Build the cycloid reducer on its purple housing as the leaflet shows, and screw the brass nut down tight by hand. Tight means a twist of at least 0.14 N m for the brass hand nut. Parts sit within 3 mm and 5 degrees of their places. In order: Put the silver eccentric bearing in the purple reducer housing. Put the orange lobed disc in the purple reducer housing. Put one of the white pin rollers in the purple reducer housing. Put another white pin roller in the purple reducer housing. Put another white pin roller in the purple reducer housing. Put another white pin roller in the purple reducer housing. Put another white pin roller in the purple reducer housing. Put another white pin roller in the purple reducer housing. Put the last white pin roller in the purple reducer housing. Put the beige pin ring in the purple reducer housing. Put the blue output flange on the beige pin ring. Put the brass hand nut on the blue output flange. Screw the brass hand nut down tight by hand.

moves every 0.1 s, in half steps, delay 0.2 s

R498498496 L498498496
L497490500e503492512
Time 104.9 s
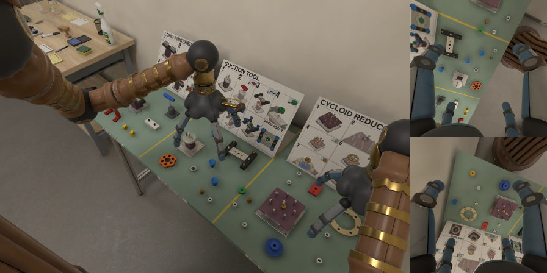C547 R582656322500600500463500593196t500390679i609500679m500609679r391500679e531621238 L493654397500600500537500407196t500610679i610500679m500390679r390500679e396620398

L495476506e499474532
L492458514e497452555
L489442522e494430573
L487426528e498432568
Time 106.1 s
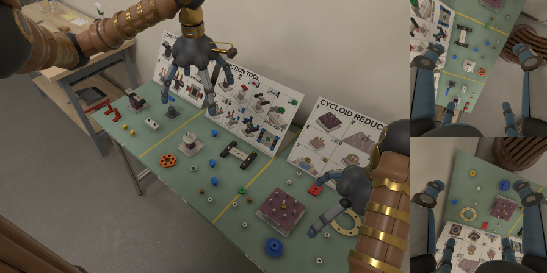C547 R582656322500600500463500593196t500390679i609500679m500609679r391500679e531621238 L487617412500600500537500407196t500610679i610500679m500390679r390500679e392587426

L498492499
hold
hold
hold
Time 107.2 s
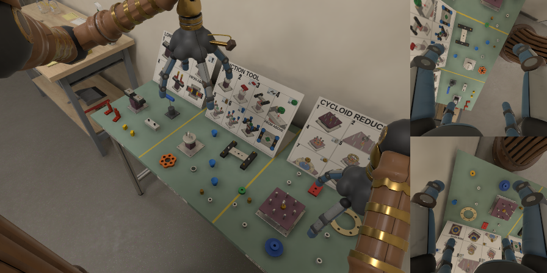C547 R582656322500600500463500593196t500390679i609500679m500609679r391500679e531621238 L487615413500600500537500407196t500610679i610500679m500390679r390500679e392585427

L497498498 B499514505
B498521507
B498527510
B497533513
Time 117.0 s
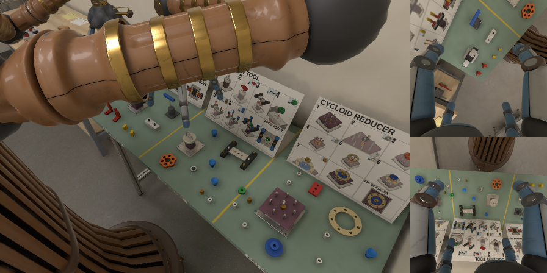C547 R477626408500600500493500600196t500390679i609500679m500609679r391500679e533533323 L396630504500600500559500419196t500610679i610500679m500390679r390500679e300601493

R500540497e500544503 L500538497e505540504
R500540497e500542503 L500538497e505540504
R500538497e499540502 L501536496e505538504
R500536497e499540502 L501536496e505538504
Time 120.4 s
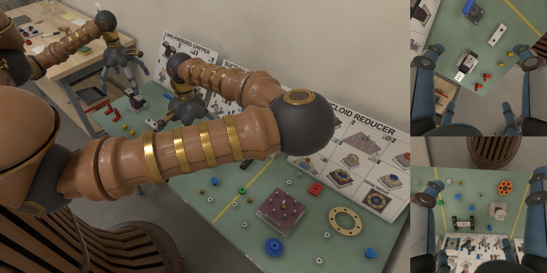C547 R477667408500600500493500600196t500391679i643500660m500609679r355500659e533573323 L396671504500600500559500419196t500610679i610500679m500390679r390500679e301641494

R499534494t500509500m500489500
R500542497t500506500m500489500
R500550497t500505500m500489500
R500554497t500505500m500489500e503534507
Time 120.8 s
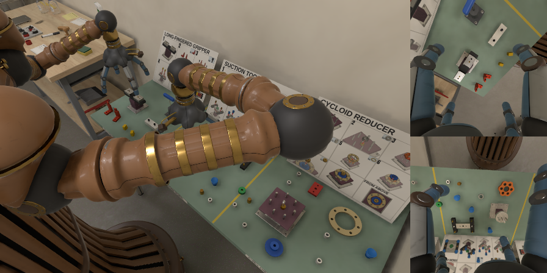C547 R477674407500600500493500600170t500405679i646500658m500595679r354500658e533579324 L396671504500600500559500419196t500610679i610500679m500390679r390500679e301641494

R501554496t500507500m500489500e499528512
R501552496t500508500m500489500 L498498496
R500546497t500508500m500489500
R500540497t500508500m500489500
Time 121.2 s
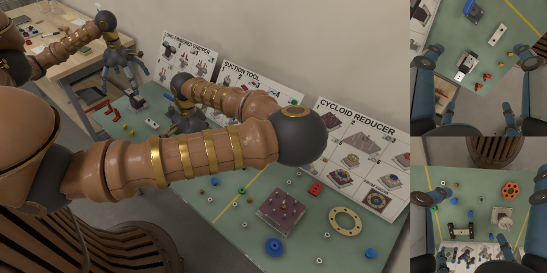C547 R477686407500600499493501600149t500412679i646500658m500581679r354500658e534586325 L396671504500600500559500419196t500610679i610500679m500390679r390500679e301641494

R501536496t500508500m500489500
R500532497t500508500m500488500
R500526497t500508500m500488500
R500520497t500508500m500488500
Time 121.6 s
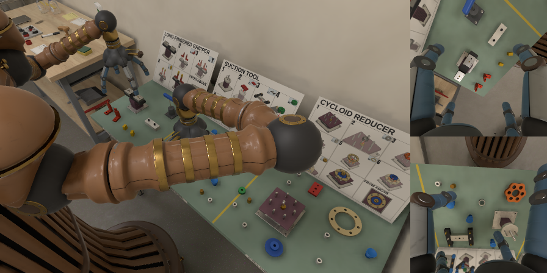C547 R477695407500600500493500600125t500423679i646500658m500568679r354500658e534592326 L396671504500600500559500419196t500610679i610500679m500390679r390500679e301641494

R500518497t500511500m500487500e499508504
R500514497t500512500m500487500
R498508499t500512500m500487500
R500504497t500513500m500487500
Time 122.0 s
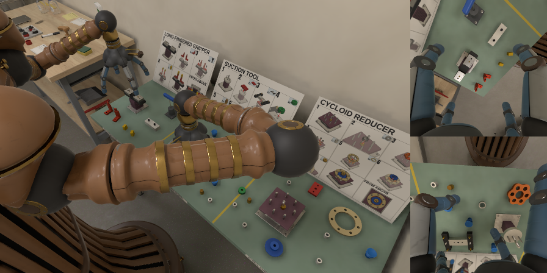C547 R478700407500600500493500600098t500435679i646500658m500553679r354500658e533594327 L396671504500600500559500419196t500610679i610500679m500390679r390500679e301641494

Rt500513500m500494500
Rt500513499m500495499
Rt500513499
Rt500503498m500492497r501500500
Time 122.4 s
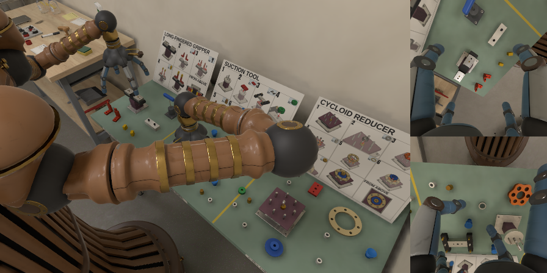C547 R477701407500600500493500600070t500451679i646500658m500540679r354500658e533595327 L396671504500600500559500419196t500610679i610500679m500390679r390500679e301641494

Rt500510496i497500503m500480493r503500503
Rt500503501i500500499m500500501r499500499
R497510500500502500500t500508502i501500499m500501503
R494526501500504500500t500507503m500503504
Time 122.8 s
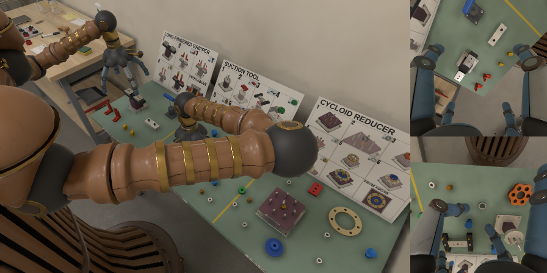C547 R478701407500600500493500600046t500463676i644500659m500528675r356500659e533595327 L396671504500600500559500419196t500610679i610500679m500390679r390500679e301641494

R492544504500508500500t500504500m500497501
R489558505500510500500t500502499m500497499e494546515
R492558504500510500500t500505498i496500503m500492497r504500503e493540517
R494550501t500502500i499500500m500499500r501500500e495532511
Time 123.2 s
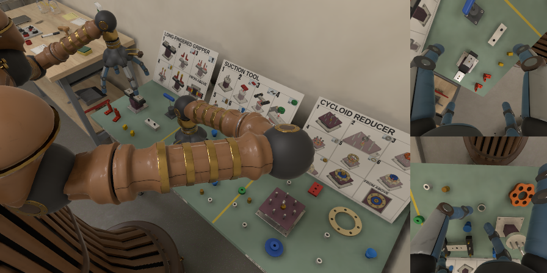C547 R476708409500600499497501600042t500469679i646500657m500530679r354500657e532602330 L396671504500600500559500419196t500610679i610500679m500390679r390500679e301641494

R497536500503502500500t500501499i499500500m500497499r500501500
R498524496t500503499i497500503m500494498r503500503
R500512497t500500501i502500499m500502501r498500499
R500504497
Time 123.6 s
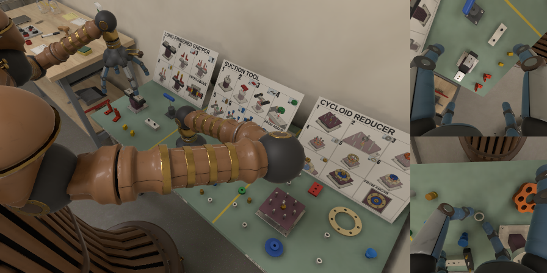C547 R475719410500600500501500600036t500472678i644500658m500527678r355500658e531608331 L396671504500600500559500419196t500610679i610500679m500390679r390500679e301641494

hold
Rt500502501m500498501
Rt500505500m500496500
Rt500505500m500495500
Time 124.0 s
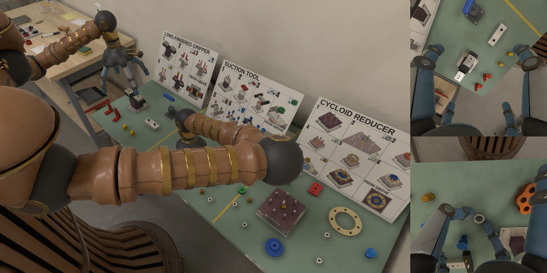C547 R475720409500600500501500600037t500472679i646500658m500528679r354500657e531608331 L396671504500600500559500419196t500610679i610500679m500390679r390500679e301641494

Rt500506500m500495500
Rt500505500m500495500
Rt500505500m500495500
Rt500501499m500499499
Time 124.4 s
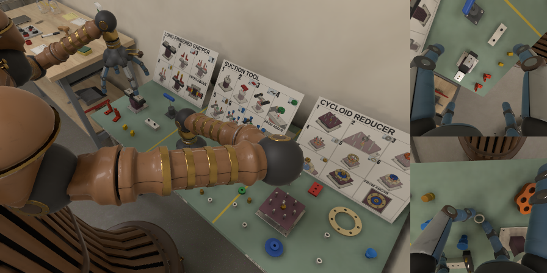C547 R475720409500600500501500600025t500478679i646500657m500523679r354500657e531608331 L396671504500600500559500419196t500610679i610500679m500390679r390500679e301641494

R500502497t500504498i499500501m500494497r501500501
Rt500507496i495500504m500489494r505500504
Rt500509495i492500507m500487493r509500508
Ri492500506
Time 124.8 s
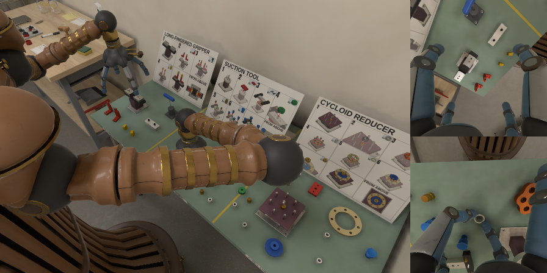C547 R475720409500600500501500600021t500480679i645500659m500521679r355500659e531609331 L396671504500600500559500419196t500610679i610500679m500390679r390500679e301641494

Ri492500506r508500506
Rt500508496i492500506r508500506
Ri492500505r508500506
Ri492500505r508500505
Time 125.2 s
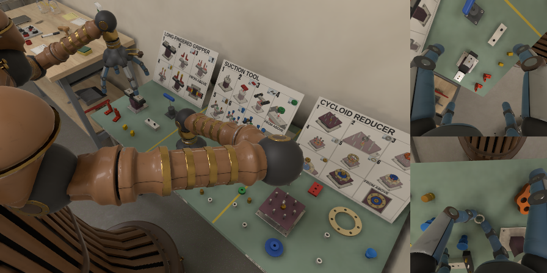C547 R475720409500600500501500600020t500481678i635500667m500521678r366500667e531609331 L396671504500600500559500419196t500610679i610500679m500390679r390500679e301641494

R500496497i492500505r504500503
R500488497i492500505
R500476497i492500504r502500501
R500460497i495500502r500500499
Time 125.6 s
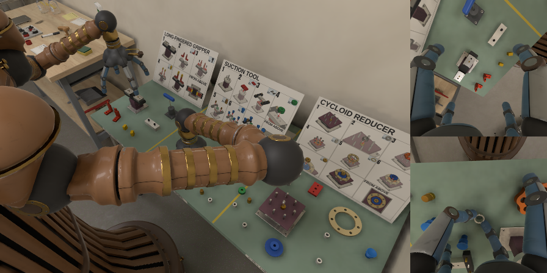C547 R475719409500600500501500600020t500481678i625500673m500520678r371500671e531608331 L396671504500600500559500419196t500610679i610500679m500390679r390500679e301641494

R502444497e505464496
R511430491500502500500i496500502e509450484
R524422480499506502500e509442470
R549424464499514502500
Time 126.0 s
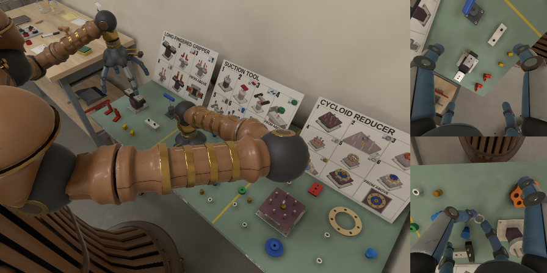C547 R477707409500600500502500600020t500481678i619500676m500520678r377500675e533600328 L396671504500600500559500419196t500610679i610500679m500390679r390500679e301641494

R571434450500522500500
R590458437500526500500
R599478431499526502500e498472393
R603492429499528502500e493474401
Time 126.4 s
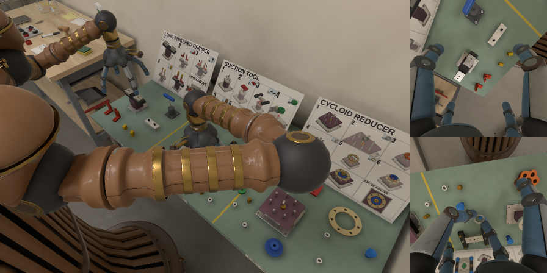C547 R491693399500600500516500599020t500481678i616500677m500520678r377500675e535590310 L396671504500600500559500419196t500610679i610500679m500390679r390500679e301641494

R603498429498528499500
R603500429498526499500
R600500429500526500500e482492416
R600500429501526498500e480492429
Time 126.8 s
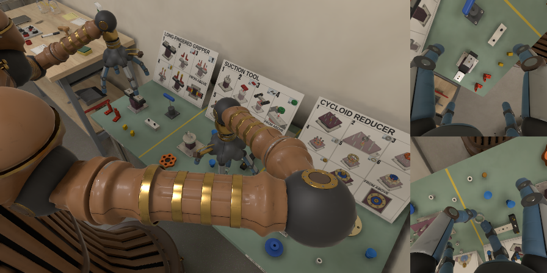C547 R514692384499600500537501593020t500481678i616500677m500520678r377500675e532586287 L396671504500600500559500419196t500610679i610500679m500390679r390500679e301641494

R600500429500526497500e480494436
R595498433498526499500e481496444
R588494440498524499500e484494457
R576500446498520499500e487498466
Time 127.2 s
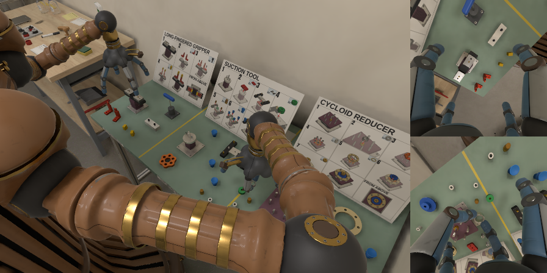C547 R537692368499600500555500584020t500481678i616500677m500520678r377500675e527584271 L396670504500600500559500419196t500610679i610500679m500390679r390500679e301642494

R567502452498516499500e490502476
R558502458500516497500e493504485
R550502465500514497500e495504489
R537504473500510500500e497506493
